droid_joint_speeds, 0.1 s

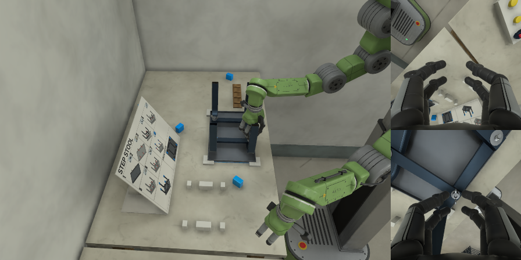R joints -15 -13 66 44 139 120 -61, 491 -85 947, 0 0 -100, -82 -58 0, 22, tips 18 -19 146, 18 19 146, -18 19 147, -18 -19 146. L joints 33 -8 57 62 61 -136 -111, 468 403 1003, 13 -11 -99, 67 74 0, 37, tips 18 26 146, 18 -27 146, -18 -26 146, -18 27 146. Torso joints 847. Base. Camera 646 819 1874, 8 -70 -71, -100 -7 -4

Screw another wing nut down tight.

[0.00, 0.08, -0.21, 0.03, 0.07, -0.14, 0.30, 0.82, 0.000, 0.000, 0.000, 0.000, 0.000, 0.000, 0.000, 0.000, 0.000, 0.000, 0.000, 0.000, 0.00, 0.00, 0.00, 0.00, 0.00, 0.00, 0.00, 0.71, 0.000, 0.000, 0.000, 0.000, 0.000, 0.000, 0.000, 0.000, 0.000, 0.000, 0.000, 0.000, 0.000, 0.000, 0.000, 0.00]
